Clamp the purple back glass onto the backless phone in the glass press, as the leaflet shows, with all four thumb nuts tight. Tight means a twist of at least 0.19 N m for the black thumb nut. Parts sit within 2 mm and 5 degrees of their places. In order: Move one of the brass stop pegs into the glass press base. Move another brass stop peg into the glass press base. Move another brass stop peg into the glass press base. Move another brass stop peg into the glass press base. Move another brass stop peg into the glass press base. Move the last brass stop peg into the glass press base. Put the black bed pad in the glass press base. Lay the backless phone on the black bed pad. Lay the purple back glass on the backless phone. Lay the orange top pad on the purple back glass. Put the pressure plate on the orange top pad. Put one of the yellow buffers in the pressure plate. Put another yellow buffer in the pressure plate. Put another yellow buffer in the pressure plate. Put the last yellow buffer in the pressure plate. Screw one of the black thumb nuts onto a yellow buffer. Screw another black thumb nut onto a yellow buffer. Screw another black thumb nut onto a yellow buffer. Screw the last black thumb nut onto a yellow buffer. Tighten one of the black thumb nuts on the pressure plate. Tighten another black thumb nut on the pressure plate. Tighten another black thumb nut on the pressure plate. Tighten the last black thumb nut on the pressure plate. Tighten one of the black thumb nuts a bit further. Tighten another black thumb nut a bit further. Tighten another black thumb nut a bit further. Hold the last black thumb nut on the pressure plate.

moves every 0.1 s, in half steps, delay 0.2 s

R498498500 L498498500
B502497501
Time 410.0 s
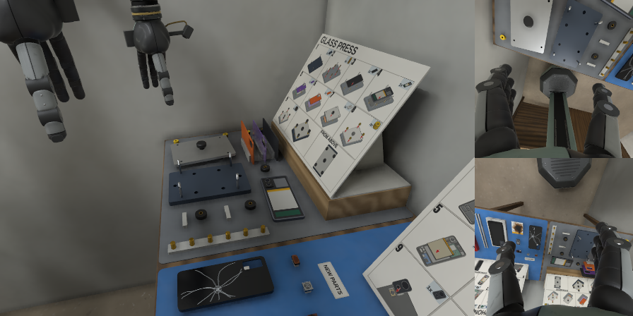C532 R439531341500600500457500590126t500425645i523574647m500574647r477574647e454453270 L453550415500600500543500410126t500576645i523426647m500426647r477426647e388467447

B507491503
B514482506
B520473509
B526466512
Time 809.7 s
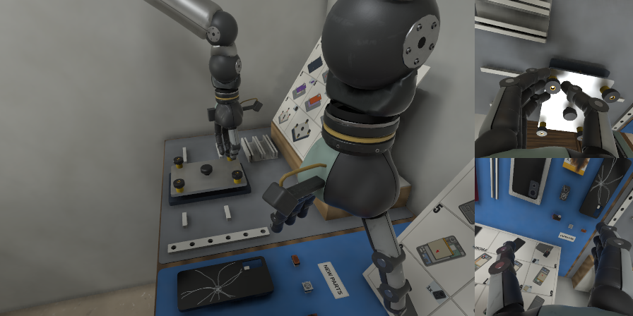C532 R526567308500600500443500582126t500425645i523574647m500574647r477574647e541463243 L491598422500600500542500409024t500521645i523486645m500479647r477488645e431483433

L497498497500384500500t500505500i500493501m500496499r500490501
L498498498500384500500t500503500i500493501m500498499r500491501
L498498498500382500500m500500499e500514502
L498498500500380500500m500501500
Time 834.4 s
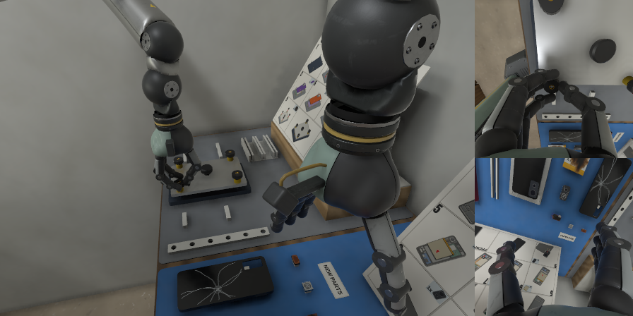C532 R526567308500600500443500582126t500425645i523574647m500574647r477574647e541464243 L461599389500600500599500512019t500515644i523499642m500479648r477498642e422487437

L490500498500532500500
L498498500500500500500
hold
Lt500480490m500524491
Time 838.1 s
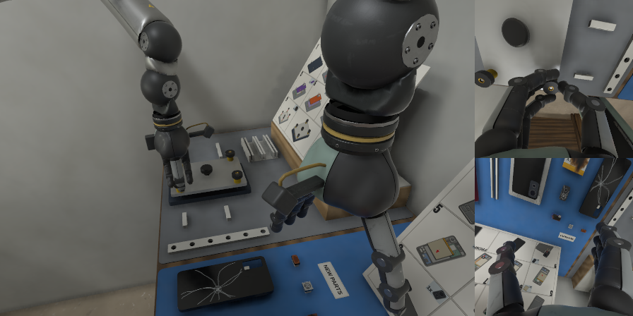C532 R525567308500600500443500582126t500425645i523574647m500574647r477574647e541464243 L461599388501600499525499403020t500516645i523499642m500478648r477498642e422487438

Li500498500m500500499r500498500
Lt500504500i500495501m500496500r500494501
Lt500509500i500484503m500494499r500482503
Lt500512500i500479504m500492499r500474504
Lt500509500i500481503m500496498r500473503
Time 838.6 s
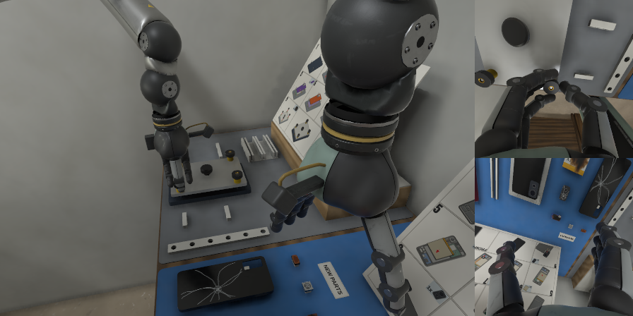C532 R525567308500600500443500582126t500425645i523574647m500574647r477574647e541464243 L461599388501600499525499403025t500518644i523497642m500476648r477497642e421487438

Lt500505500i500488502m500499499r500484502
Li500493501m500502499r500496501
L494498499500502500500m500503500r500502501
L489494502502504502500
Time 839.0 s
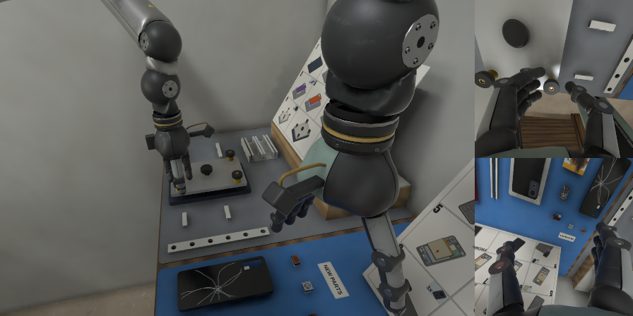C532 R526567308500600500443500582126t500425645i523574647m500574647r477574647e541464243 L462598389501600499525499403040t500528645i523477646m500470647r477470646e421487438

L489486506502504502500r500502500
L491478504
L495478505500488500500r500501500
L496480507500458500500
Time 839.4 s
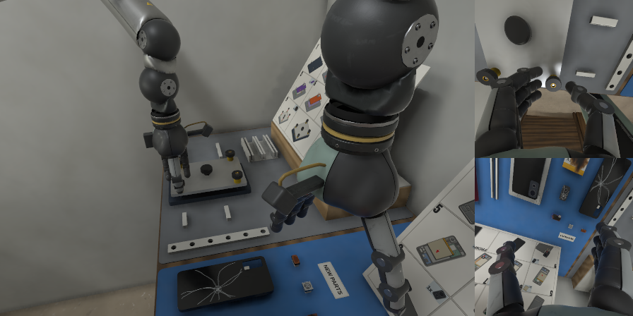C532 R526567308500600500443500582126t500425645i523574647m500574647r477574647e541464243 L460597389500600500523500403038t500529645i523473646m500473646r477472647e421486438

L495486511500430500500
L494490517500406500500e478502505
L494494519500392500500e478502505
L493496521500390500500e478504505
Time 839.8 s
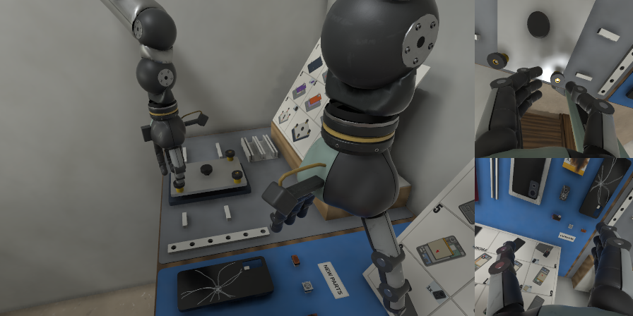C532 R525567308500600500443500582126t500425645i523574647m500574647r477574647e541464243 L459593391500600500550500413038t500529645i523473646m500473646r477473647e417485439

L496496520500390500500e478508505
L496496520500388500500e478508505
L494496519500386500500e483506502
L494494519500390500500
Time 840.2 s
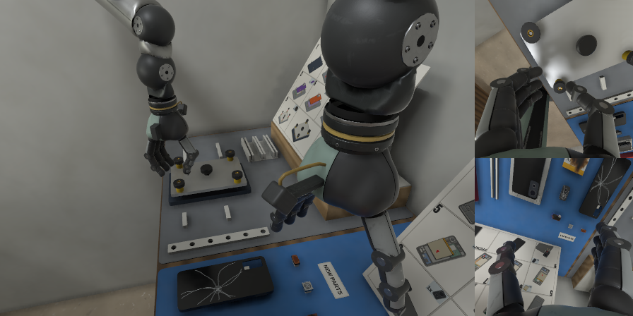C532 R525567308500600500443500582126t500425645i523574647m500574647r477574647e541464243 L458592396500600500597500477038t500529645i523473646m500473646r477473647e411486440

L494496519500390500500
L494498519500388500500
L494500519500388500500e483504502
L493500521500388500500
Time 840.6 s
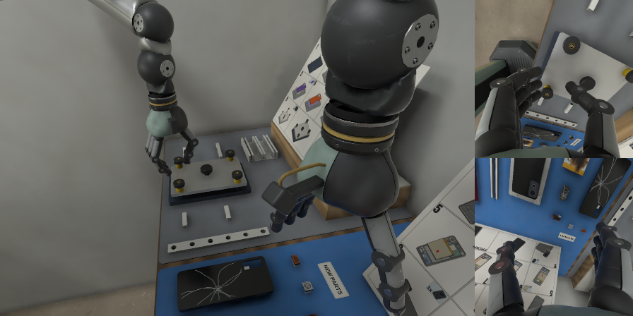C532 R525567308500600500443500582126t500425645i523574647m500574647r477574647e541464243 L458592400500600500587500550038t500529645i523473646m500473646r477473647e406487441

L493498521500388500500
L494498519500388500500
L494498517500388500500e485504501
L494498517500388500500e485502501
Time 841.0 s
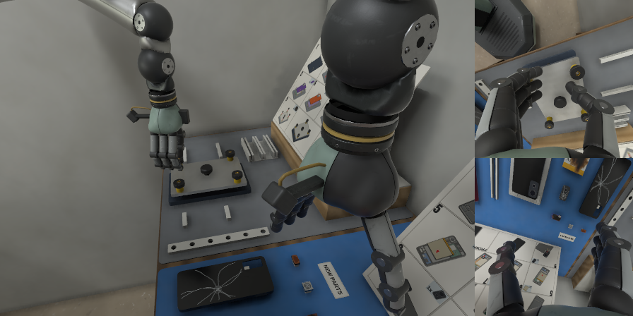C532 R525567308500600500443500582126t500425645i523574647m500574647r477574647e541464243 L457592404500600500520500598038t500529645i523473646m500473646r477473647e401489442

L494498519500390500500e488504499
L494500519500388500500e484506500
Re502500502 L494500519500390500500e484506500
L494498519500388498500e485508501
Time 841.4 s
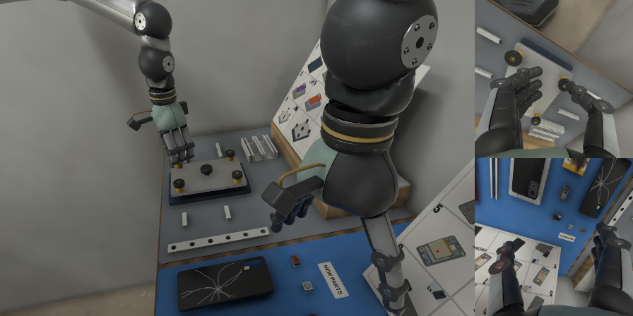C532 R525567308500600500443500582126t500425645i523574647m500574647r477574647e541464243 L455592409500600500432500573038t500529645i523473646m500473646r477473647e397490442

L494496519500388498500e485506501
L494498519500386500500e487506501
L494500517500402500500e491504502
L495504511502434500500
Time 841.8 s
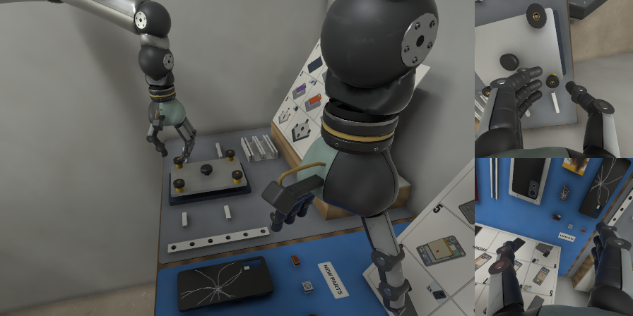C532 R525567308500600500443500582126t500425645i523574647m500574647r477574647e542464243 L454591413501600500400501509038t500529645i523473646m500473646r477473647e393491442

L497504505500462500500
L498502500500484500500
hold
hold
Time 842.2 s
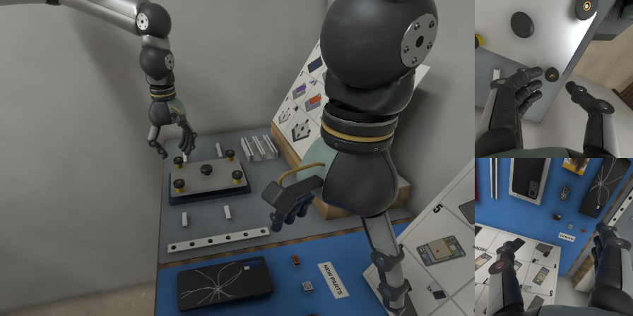C532 R525567308500600500443500582126t500425645i523574647m500574647r477574647e541464243 L454592417500600501415500447038t500529645i523473646m500473646r477473647e391492442

hold
L507504495500484500500
L511510494498468500500
L509514496498462500500
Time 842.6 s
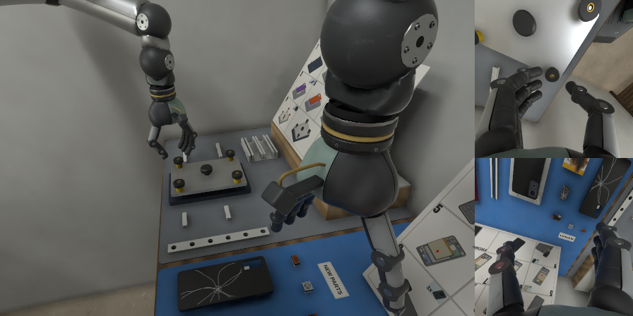C532 R525567308500600500443500582126t500425645i523574647m500574647r477574647e541464243 L453593417500600501416500445038t500529645i523473646m500473646r477473647e392492442

L503516497500462500500t500499500i500501500m500501500r500502500
L500516498500476498500t500497500
L500516498t500492498i500504499m500504499r500504499
L498512500500500500500t500498500i500502500m500502500r500502500
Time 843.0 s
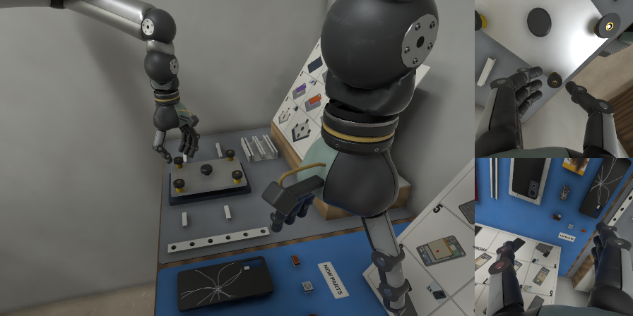C532 R526567308500600500443500582126t500425645i523574647m500574647r477574647e541464243 L455596416500600500433500426038t500529645i523473646m500473646r477473647e394495442

L498508498t500496499m500502500r500502500
Lt500490497i500505499m500505499r500506499
Lt500499501i500501501m500502501r500502501
L498498500t500500501i500504500m500505500r500504500
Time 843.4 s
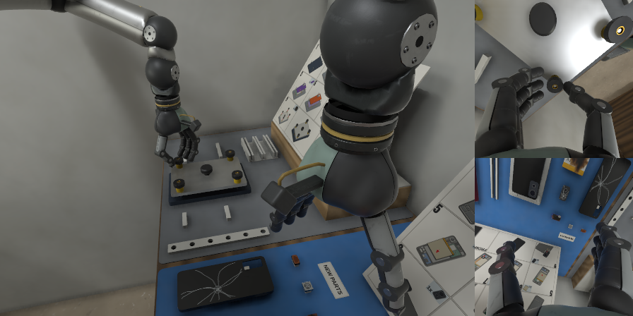C532 R525567308500600500443500582126t500425645i523574647m500574647r477574647e541464243 L455599416500600500436500423031t500525644i523476646m500475646r477476646e394496442

Lt500504502i500506501m500506501r500506501
Lt500503501i500510500m500510500r500510500
Lt500496500i500501500m500501500r500502500
Lt500485495i500504498m500505498r500505498
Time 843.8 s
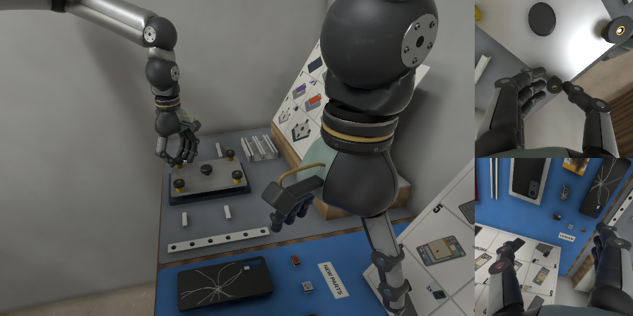C532 R525567308500600500443500582126t500425645i523574647m500574647r477574647e541464243 L455599416500600500436500423025t500523645i523479646m500480646r477480647e394496442

Lt500476491i500507497m500509496r500507496
Lt500475489i500510496m500512495r500510496
Lt500477490i500509497m500515495r500509497
Li500506498m500518494
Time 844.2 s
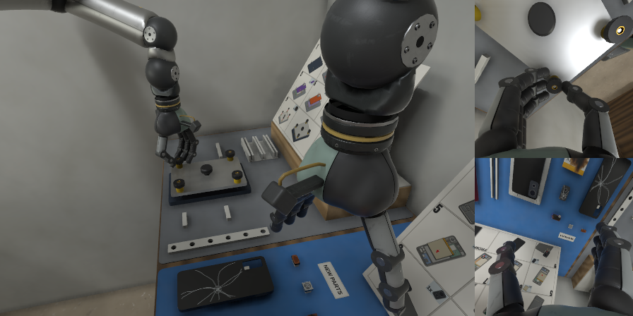C532 R525567308500600500443500582126t500425645i523574647m500574647r477574647e541464243 L455599416500600500436500423020t500520644i523486645m500482647r477487645e394496442

Lm500519493
hold
hold
L505494505502536498500
